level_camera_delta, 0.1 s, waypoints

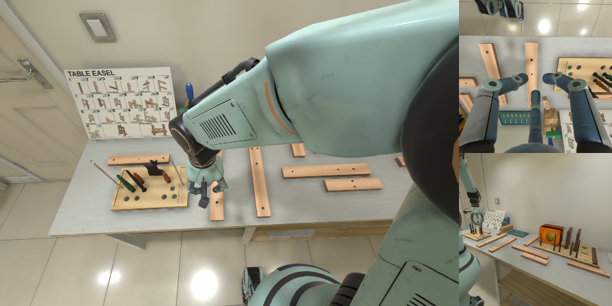R -60 522 229, -1 100 0, -89 -1 45, 29, tips 0 -22 146, 19 11 146, -19 11 146. Base. Camera 742, 0 84 55, 100 0 0

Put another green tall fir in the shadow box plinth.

R618506544500501499495t500503499i496498498m504497498 B500500500
